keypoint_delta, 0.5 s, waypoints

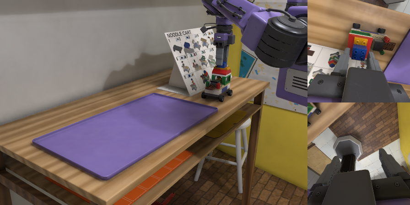R 574 121 1255, 0 100 0, 87 0 49, 94. L 295 271 1295, 0 100 0, -56 0 -83, 42. Camera 424, 0 34 94, 100 0 0

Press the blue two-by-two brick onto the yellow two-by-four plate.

R501500500499500500500500499 L500446440499501501499501501
